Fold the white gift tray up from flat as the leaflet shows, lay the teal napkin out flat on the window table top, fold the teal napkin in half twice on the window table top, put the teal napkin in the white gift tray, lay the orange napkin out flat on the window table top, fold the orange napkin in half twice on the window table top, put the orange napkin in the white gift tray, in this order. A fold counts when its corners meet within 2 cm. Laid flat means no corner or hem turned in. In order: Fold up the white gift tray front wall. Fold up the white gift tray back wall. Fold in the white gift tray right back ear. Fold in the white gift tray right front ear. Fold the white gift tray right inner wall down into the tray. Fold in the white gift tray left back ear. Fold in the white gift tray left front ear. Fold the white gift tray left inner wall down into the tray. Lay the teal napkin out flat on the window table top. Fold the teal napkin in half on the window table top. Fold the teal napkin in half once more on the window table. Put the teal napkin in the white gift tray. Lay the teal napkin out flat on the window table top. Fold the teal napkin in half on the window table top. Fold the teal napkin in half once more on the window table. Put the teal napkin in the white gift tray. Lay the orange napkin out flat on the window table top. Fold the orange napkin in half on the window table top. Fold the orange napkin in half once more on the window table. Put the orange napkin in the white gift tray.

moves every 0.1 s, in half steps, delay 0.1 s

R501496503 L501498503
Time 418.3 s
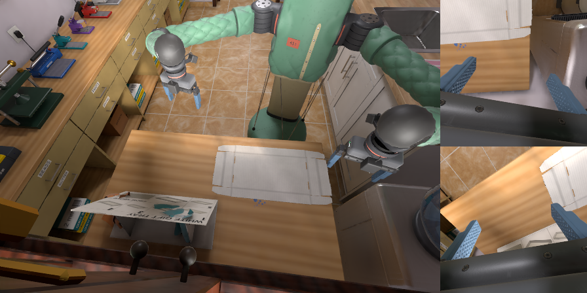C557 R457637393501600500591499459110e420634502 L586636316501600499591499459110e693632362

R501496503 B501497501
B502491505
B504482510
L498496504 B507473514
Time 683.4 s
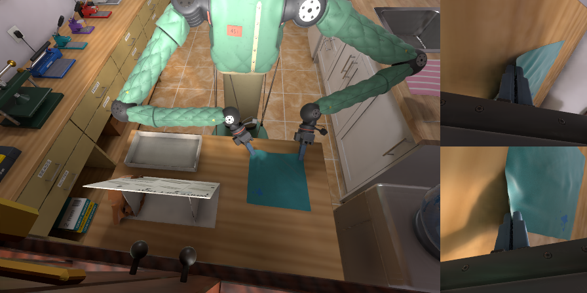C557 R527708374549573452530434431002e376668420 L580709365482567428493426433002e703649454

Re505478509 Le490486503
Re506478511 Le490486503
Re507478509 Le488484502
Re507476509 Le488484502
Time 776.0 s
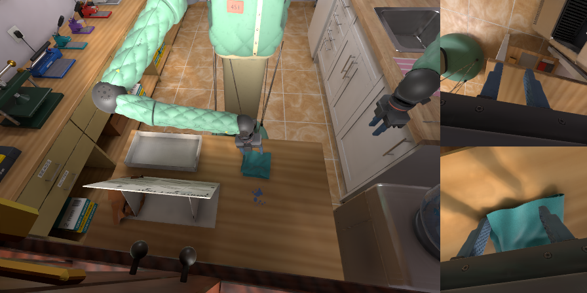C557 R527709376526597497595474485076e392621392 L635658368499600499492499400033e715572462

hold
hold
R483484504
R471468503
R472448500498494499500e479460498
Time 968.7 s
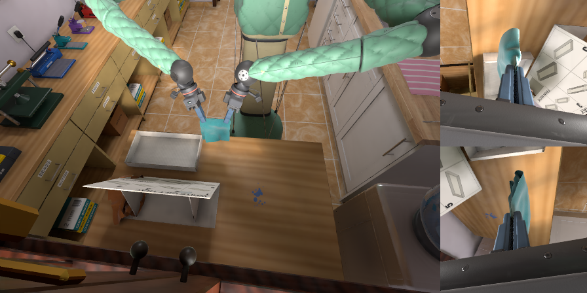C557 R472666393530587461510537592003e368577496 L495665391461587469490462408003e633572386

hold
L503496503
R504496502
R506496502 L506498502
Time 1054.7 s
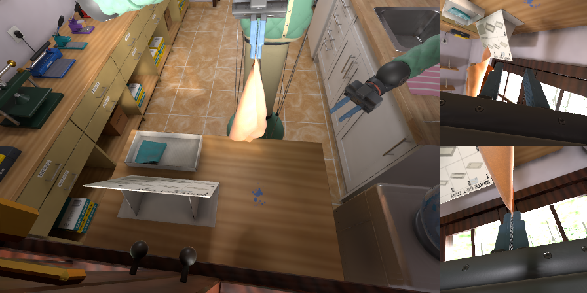C557 R515568358493578438598493481002e404560432 L592638371420542457547501412033e742584457

hold
hold
hold
hold
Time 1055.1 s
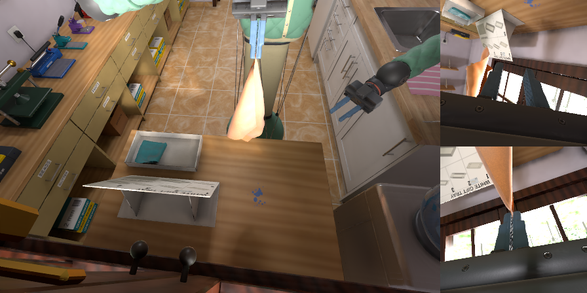C557 R515568358493578438598493481002e404560432 L592638371420542457547501412033e742584457

R501500498500506500500 L488498502497496501500
R505502493500514500500 L481498499497492503500
R511502489500522500500 L474498496494488504500e484548481
R514502486500524500500 L469496492493486506504
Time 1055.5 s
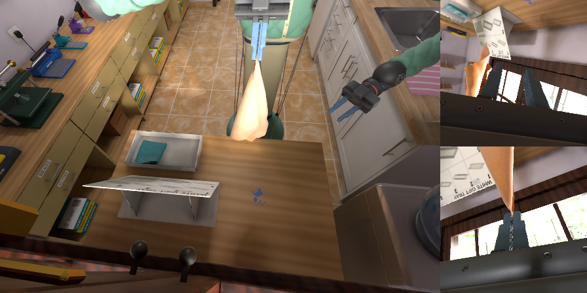C557 R516569357489578439596493474002e406560430 L590638370421540454551500414033e741588456

R515502484500528500500e542480465 L464496492493484508500e477566478
R515502484500530500500e542460472 L464498494493484508500
R514502486499530502500e543448474 L466496493491482507500
R514504486500530500500e545448475 L465494495491482507500
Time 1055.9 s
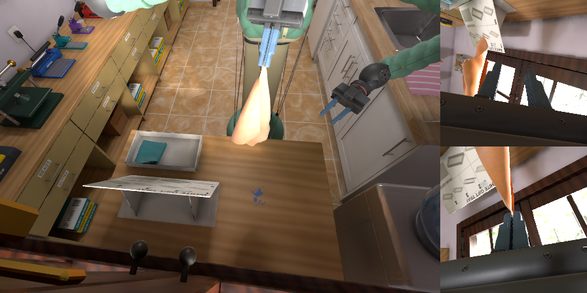C557 R520570353477578443589493455002e414554424 L583638368425533443560499420037e738600453

R514502486500530500500e546448478 L465490495491482507500
R514506486500530500500e548450478 L465496495491482507500
R516504483500530500500e552450478 L464498492491482507500
R514502482500530500500e554452479 L465496490491482507503
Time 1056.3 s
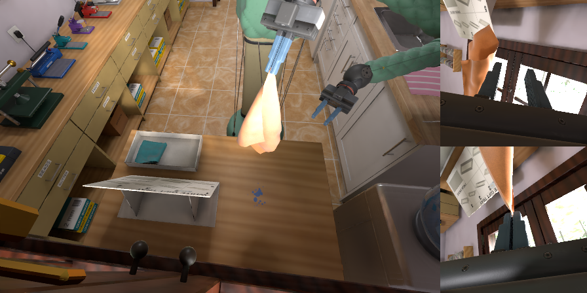C557 R523572349464578449577494436002e423542420 L576638366432526432570497429037e731618451

R516506483501530498500e556454479 L464500494491482507500
R516506483499530497500e558456480 L465496497492482510500
R514506482498530499500e561458482 L465494495492482510495
R514506482500530500500e564462481 L464496494491484507496
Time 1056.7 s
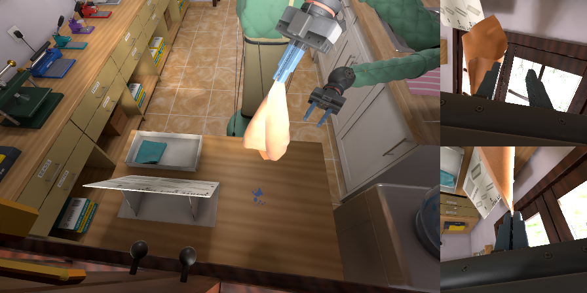C557 R527574344454579458560493421002e434530417 L569638364440517422579498438040e722634449

R517506479500530500500e568462480 L464496494491482507500
R517508479500530500500e568466480 L465496495491482507500
R516510481500530500500e572468482 L465498497493482508500
R518506482498528499500e571472484 L465496495493484508500
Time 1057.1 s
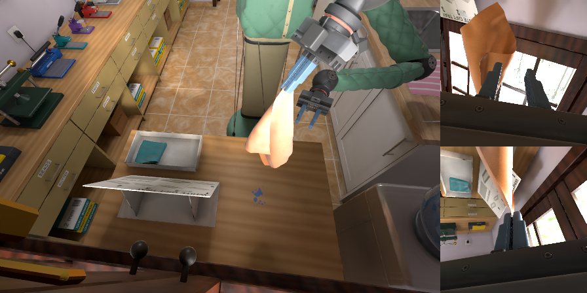C557 R531576338446578470541494409002e447521414 L562637362449509414586499449036e709650448

R518504482498528499500e572474486 L465496495491484505500
R517504485501526498500e570476487 L470494494491484505500
R513504488501522498500e563482489 L473496498493486506500
R510502491500518500500e552492489 L478496500496490505500
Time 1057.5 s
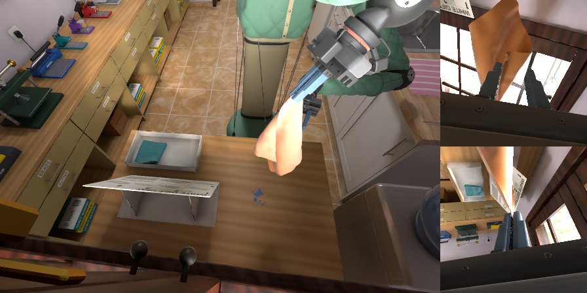C557 R535578334441579482522493403002e460513413 L555637360459502409591501459036e696662447

R504500495 L487496501497494501500
R500498500498504499500
hold
hold
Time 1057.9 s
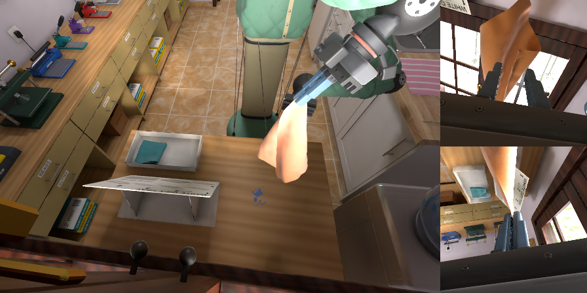C557 R536579332440579485515493401002e465510412 L553637360463500407593501463036e690667447

hold
L499498502
R499498502
R502498501 L497500501
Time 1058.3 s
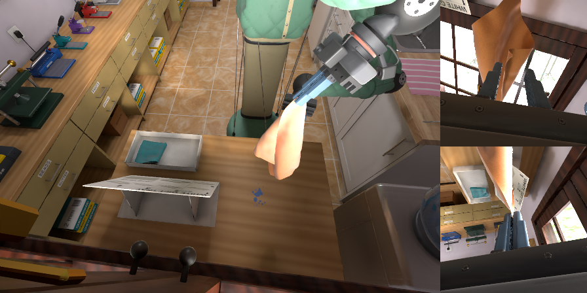C557 R536579332440579485515493401002e465510412 L553637360463500407593501463036e690667447

hold
hold
hold
hold
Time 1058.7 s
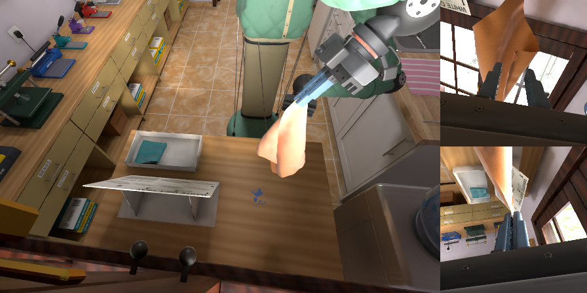C557 R536579332440579485515493401002e466511412 L553637360463500407593501463036e690667447

hold
hold
hold
hold
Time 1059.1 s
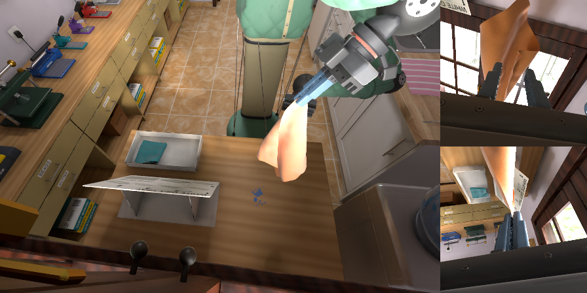C557 R536579332440579485515493401002e466511412 L553637360463500407593501463036e690667447

hold
hold
hold
hold
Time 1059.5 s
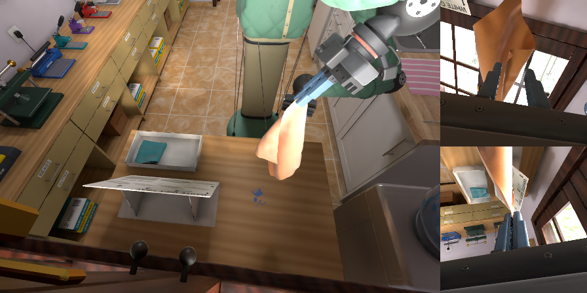C557 R536579332440579485515493401002e466511412 L553637360463500407593501463036e690667447

hold
hold
hold
hold
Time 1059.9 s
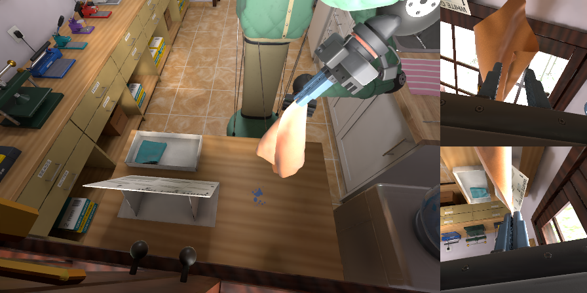C557 R536579332440579485515493401002e466511412 L553637360463500407593501463036e690667447

hold
hold
hold
hold
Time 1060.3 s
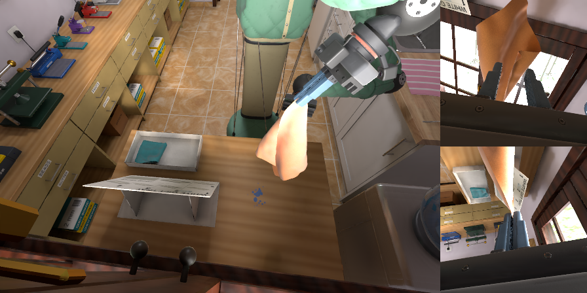C557 R536579332440579485515493401002e466511412 L553637360463500407593501463036e690667447

hold
hold
hold
hold
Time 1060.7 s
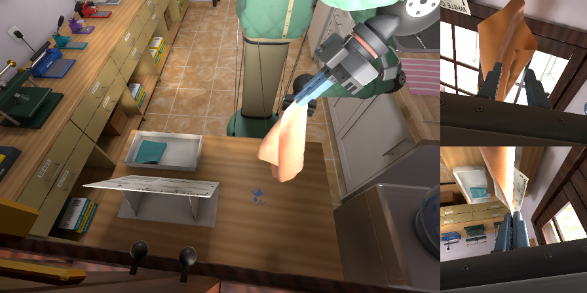C557 R536579332440579485515493401002e466511412 L553637360463500407593501463036e690667447

hold
hold
hold
hold
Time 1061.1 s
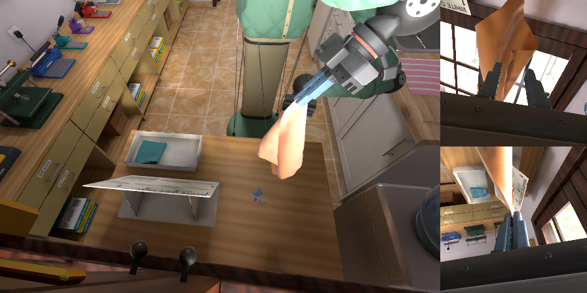C557 R536579332440579485515493401002e466511412 L553637360463500407593501463036e690667447

hold
hold
hold
hold
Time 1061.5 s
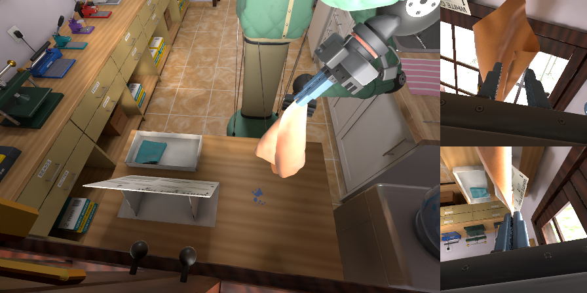C557 R536579332440579485515493401002e466511412 L553637360463500407593501463036e690667447

hold
hold
hold
hold
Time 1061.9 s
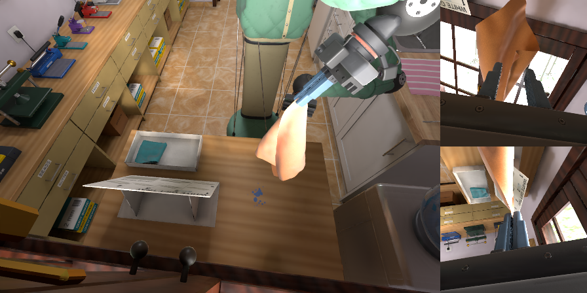C557 R536579332440579485515493401002e466511412 L553637360463500407593501463036e690667447

hold
hold
hold
hold
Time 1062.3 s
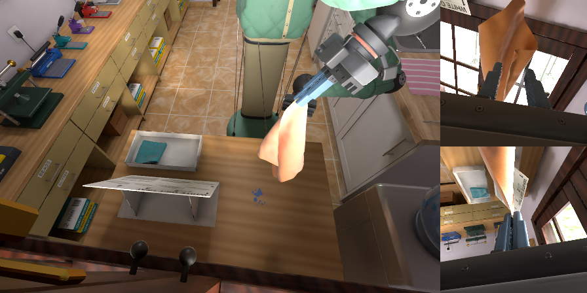C557 R536579332440579485515493401002e466511412 L553637360463500407593501463036e690667447

hold
hold
hold
hold
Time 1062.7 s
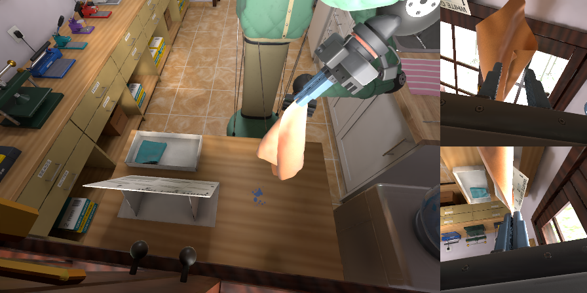C557 R536579332440579485515493401002e466511412 L553637360463500407593501463036e690667447

hold
hold
hold
hold
L494496493500500500503
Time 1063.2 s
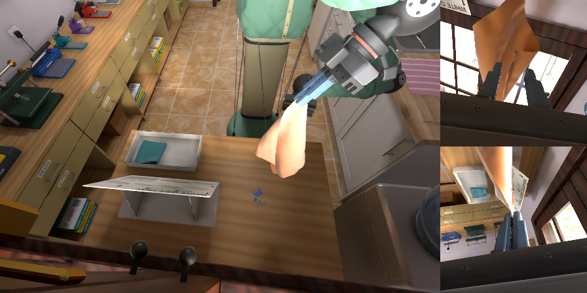C557 R536579332440579485515493401002e466511412 L553637360463500407593501463036e690667447

L489494485500500500496e490494481
L486492475
L487490469500500500490
L485490468
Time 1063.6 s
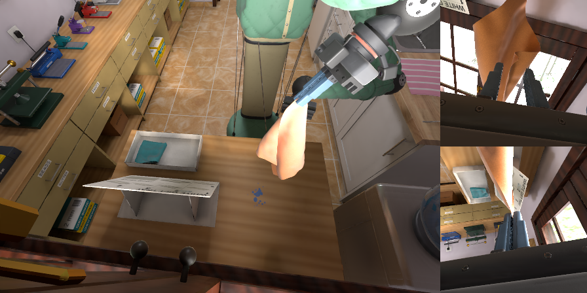C557 R536579332440579485515493401002e466511412 L551636355463500407593501463029e688667445

L484490470
L486490475e484492476
L490492483
L494496493
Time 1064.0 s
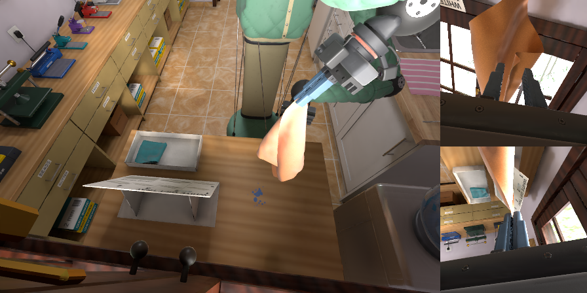C557 R536579332440579485515493401002e466510412 L549635349463500407593501463029e685666440

L496496500500500500503
hold
hold
L498498504498500499496
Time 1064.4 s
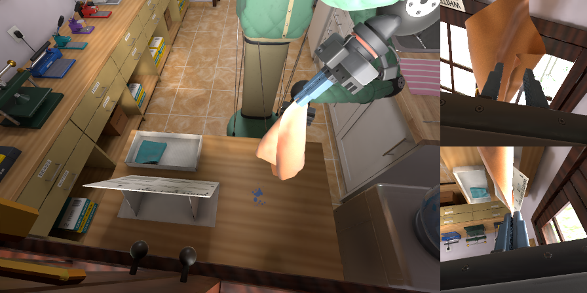C557 R536579332440579485516493401002e466510412 L548635348463500407593501463032e684666439

hold
hold
hold
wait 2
L497496503
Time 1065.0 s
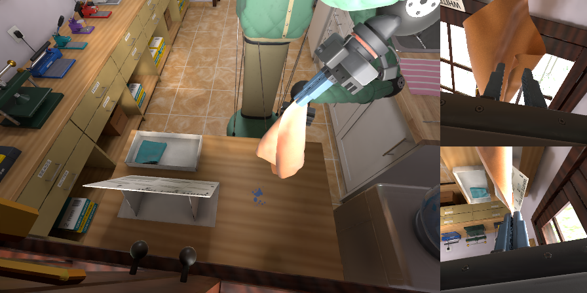C557 R536579332440579485515493401002e466510412 L548635348463500407593501463028e684666439

hold
hold
hold
hold
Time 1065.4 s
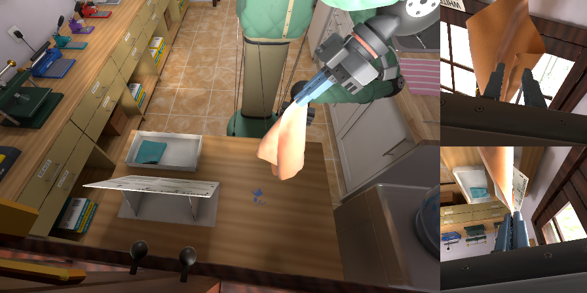C557 R536579332440579485515493401002e466510412 L548635348463500407593501463028e684666439

hold
hold
hold
L497498497500500500503
L496498490500500500503
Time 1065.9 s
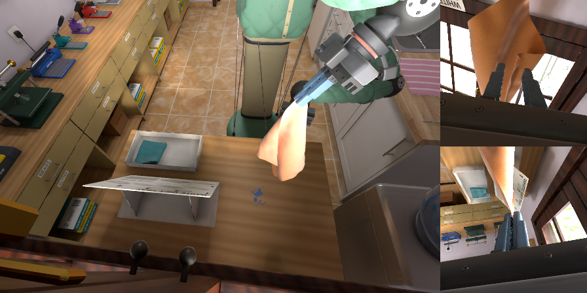C557 R536579332440579485515493401002e466510412 L548635348463500407593501463028e684666439

L492498482500500500495
L491498475500500500494e487494478
L490500472
L491500475
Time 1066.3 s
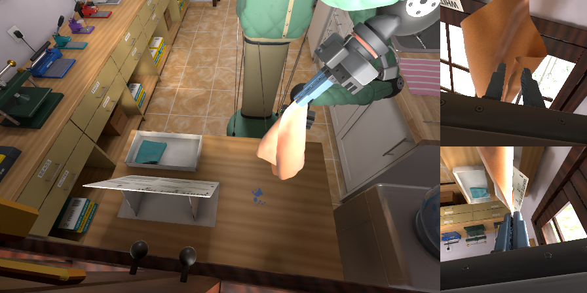C557 R536579332440579485515493401002e466511412 L547635344463500407593501463025e682665437

L493498480
L494496487
L495496496
hold
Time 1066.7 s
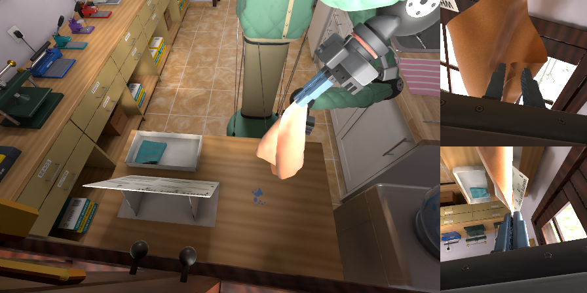C557 R536579332440579485516493401002e466511412 L546636339463500407593501463025e680665435

hold
L498498504500500500475
hold
hold
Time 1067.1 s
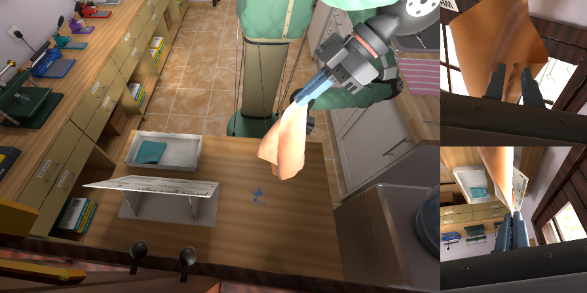C557 R536579332440579485515493401002e466511412 L546636339463500407593501463019e680665435

L497496501
hold
hold
hold
